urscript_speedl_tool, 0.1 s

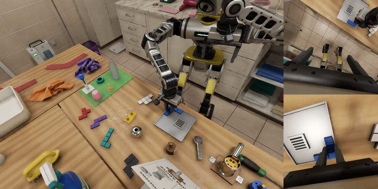R 66 690 495, 0 100 0, -76 1 65, 24. L 285 426 568, 0 100 0, -89 0 46, 110. Base. Camera 714, -9 74 67, 99 13 0

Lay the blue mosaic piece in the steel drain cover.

speedl(in_tool([-0.001, 0.004, 0.004, 0.00, 0.00, 0.00]), a=5) # right
rq_move(167) # right
speedl(in_tool([0.000, 0.000, 0.000, 0.00, 0.00, 0.00]), a=5) # left
rq_move(0) # left
set_base([0.000, 0.000, 0.00])
